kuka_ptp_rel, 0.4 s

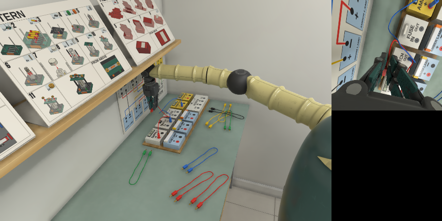R joints 95 8 82 38 93 90 92, 1037 -72 967, 5 -9 -99, -89 -46 -1, 11. Torso joints 604. Base. Camera 14 616 1647, 69 -52 -51, -63 -77 -6

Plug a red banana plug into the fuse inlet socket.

PTP_REL {A1 5.02, A2 5.47, A3 -8.76, A4 18.16, A5 -13.18, A6 -5.32, A7 0.97}
GRIP(0.0)
